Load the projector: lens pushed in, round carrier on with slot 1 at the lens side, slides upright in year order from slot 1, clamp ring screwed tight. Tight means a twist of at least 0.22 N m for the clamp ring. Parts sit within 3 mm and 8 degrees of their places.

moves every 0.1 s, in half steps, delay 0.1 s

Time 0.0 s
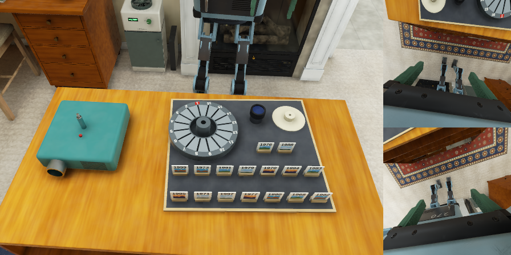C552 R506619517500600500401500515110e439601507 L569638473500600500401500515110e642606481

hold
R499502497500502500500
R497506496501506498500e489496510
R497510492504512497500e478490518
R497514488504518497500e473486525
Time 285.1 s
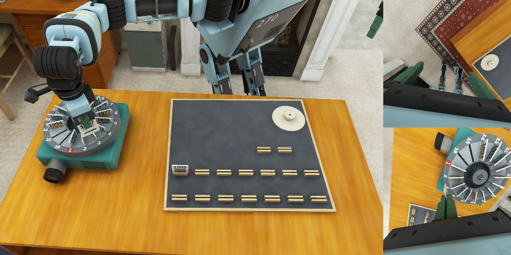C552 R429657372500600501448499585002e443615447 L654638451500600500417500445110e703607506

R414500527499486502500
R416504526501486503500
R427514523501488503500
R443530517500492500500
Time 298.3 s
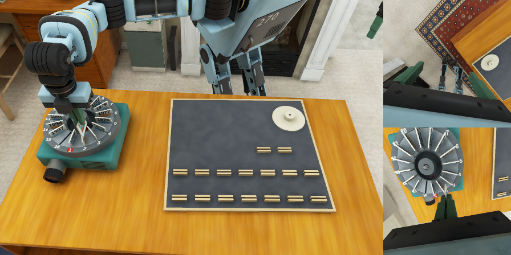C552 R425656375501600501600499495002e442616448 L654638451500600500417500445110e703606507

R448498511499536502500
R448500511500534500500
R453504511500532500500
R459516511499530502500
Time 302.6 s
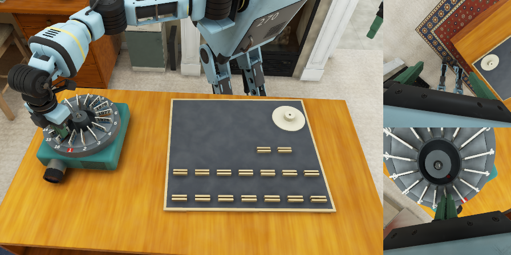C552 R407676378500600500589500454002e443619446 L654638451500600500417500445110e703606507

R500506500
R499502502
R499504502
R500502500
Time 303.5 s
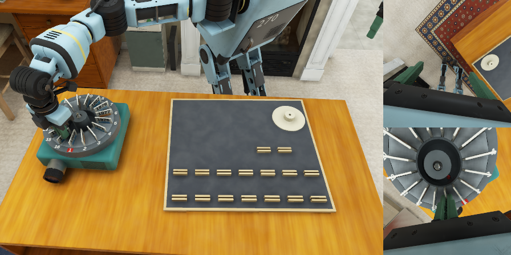C552 R407677378500600500589500454010e443620446 L654638451500600500417500445110e703607506

hold
hold
hold
R500492500
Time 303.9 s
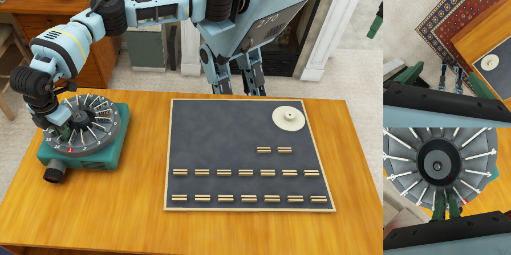C552 R407677378500600500589500454010e443620446 L654638451500600500417500445110e703607506

R500482500
R502466501500500500505
R504454502500498500511
R511448505500494500500
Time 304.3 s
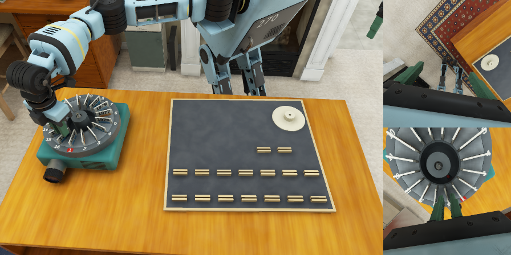C552 R407672378500600500589500455021e443619446 L654638451500600500417500445110e703607506

R517450506500490500517
R525460508500486500500
R532472511500484500516e493498523
R532480513500484500500
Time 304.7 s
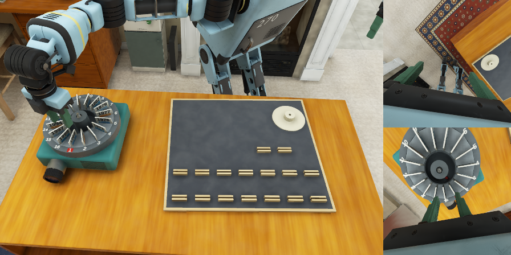C552 R412662380500600500593500462045e442616449 L654638451500600500417500445110e703607506

R526486510500486500504
R519492507501490498500
R512496503501494498500
R506498501
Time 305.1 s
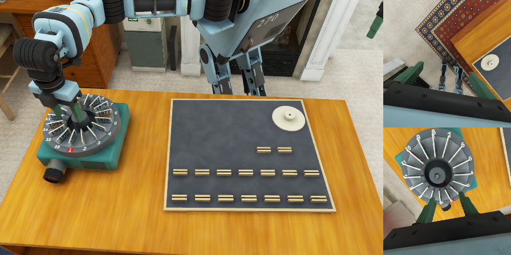C552 R417660382500600500596500471055e441615454 L654638451500600500417500445110e703607506

hold
hold
hold
R508502502500496500500
R521502503500492500500
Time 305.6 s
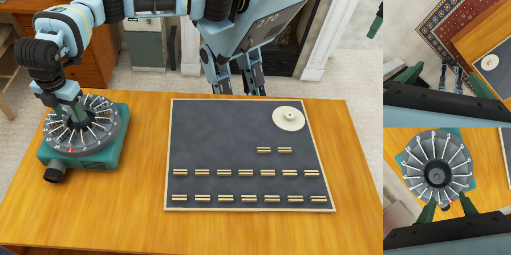C552 R417660382500600500596500471055e441615454 L654638451500600500417500445110e703607506

R538502505500484500500
R556502504500478500500e496506518
R573506506500472500500
R581510506500468500500
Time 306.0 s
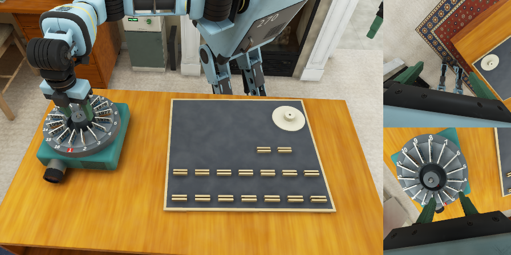C552 R425660383500600500598500482055e440616457 L654638451500600500417500445110e703607506

R584508505500466500500
R584502505501464498500e500506504
R582500504501464498500
R581500503501466498500
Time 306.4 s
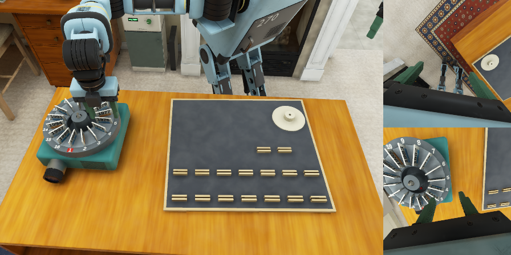C552 R443661384500600500600500507055e440616460 L654638451500600500417500445110e703607506

R582502504501466498500
R583504507500466500500e500508487
R586506506500466500500
R587508504501466498500
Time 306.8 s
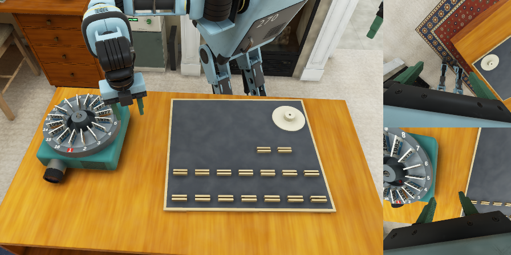C552 R461662385499600500594500533055e440617459 L654638451500600500417500445110e703607506

R587510504501466498500
R584508505500466500500
R581508506500466500500e508508464
R582506509501466498500
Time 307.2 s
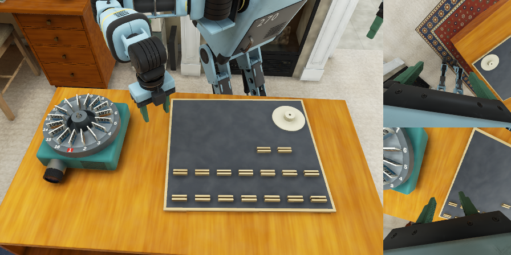C552 R479664386499600500583500556055e441617453 L654638451500600500417500445110e703606506

R583506511501464498500
R583506513500466500500
R582512515500466500500
R583516517501466498500
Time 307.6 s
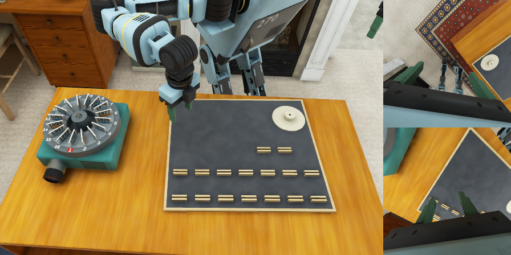C552 R497665389499600500566500575055e444618443 L654638451500600500417500445110e703607506

R582514519501466498500
R582512519501466498500
R583512517500466500500
R585512517500466500500
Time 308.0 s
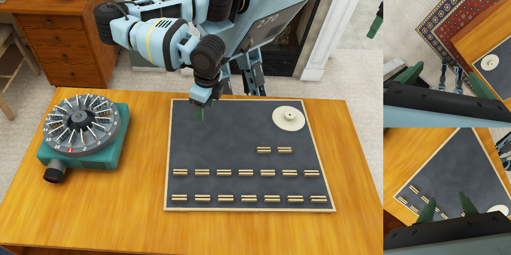C552 R514668393500600500544500590055e449619432 L654638451500600500417500445110e703607506

R586510515501466498500
R583508516501466498503
R584510520500466500500e558508430
R583512522500466500496
